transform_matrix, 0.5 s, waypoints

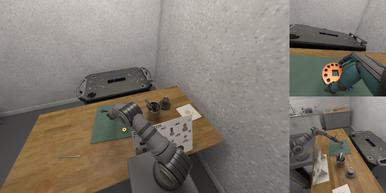R 620 250 85, 34 37 -87, 79 -60 5, 43, tips 13 2 105, 12 78 105, 6 38 53. Base. Camera 18 136 816, 67 -21 -71, -30 -95 0
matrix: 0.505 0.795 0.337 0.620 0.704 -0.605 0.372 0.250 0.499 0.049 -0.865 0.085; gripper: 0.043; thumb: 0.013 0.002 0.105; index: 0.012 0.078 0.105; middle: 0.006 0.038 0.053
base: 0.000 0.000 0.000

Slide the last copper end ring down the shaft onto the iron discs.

matrix: 0.321 0.804 0.500 0.609 0.746 -0.540 0.389 0.065 0.583 0.248 -0.774 0.199; gripper: 0.028; thumb: 0.016 0.028 0.103; index: 0.014 0.055 0.105; middle: 0.006 0.038 0.052
